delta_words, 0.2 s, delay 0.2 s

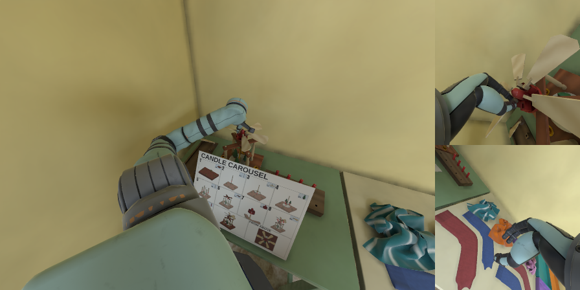R 613 344 -221, 9 100 2, 42 -6 91, 32, tips 13 17 104, 20 61 105, 6 62 105. L 85 418 561, -13 98 18, -46 10 -88, 0, tips 14 -33 104, 14 -45 105, 6 -38 53. Base. Head 61 41. Camera 678, -2 67 74, 100 4 0

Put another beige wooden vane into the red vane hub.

R tipaway 0t500500500i500500500m500500500 L right 3 away 4 cw 13 open 1t502490497i501511496m500500500 B500500500
